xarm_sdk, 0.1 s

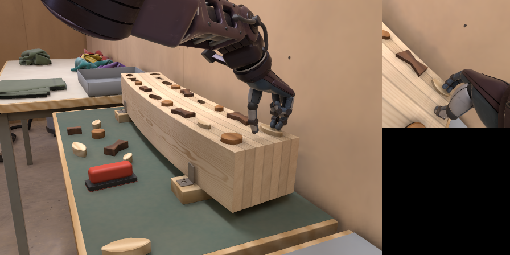R 595 -188 929, 0 0 -100, 99 13 0, 38, tips 13 14 104, 20 65 105, 5 65 105, -8 34 55, -18 33 50. Base. Camera 215 -708 1126, 38 87 -31, 92 -39 1
arm.set_servo_cartesian([595.0, -188.5, 928.9, 179.8, 0.1, 97.5])
arm.set_gripper_position(401)
arm.move_thumb(12.8, 14.1, 104.4)
arm.move_index(20.0, 64.6, 105.4)
arm.move_middle(5.1, 64.8, 105.1)
arm.move_ring(-8.4, 34.2, 55.0)
arm.move_little(-17.9, 32.6, 49.8)
base.move(0.0, 0.0, 0.0)

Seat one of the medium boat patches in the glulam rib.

arm.set_servo_cartesian([582.8, -190.9, 939.6, 180.1, 0.4, 98.7])
arm.set_gripper_position(533)
arm.move_thumb(12.8, 5.1, 104.4)
arm.move_index(20.0, 74.7, 105.4)
arm.move_middle(5.1, 74.8, 105.1)
arm.move_ring(-8.5, 34.4, 55.0)
arm.move_little(-17.3, 32.5, 49.3)
base.move(-0.1, 0.2, 0.0)
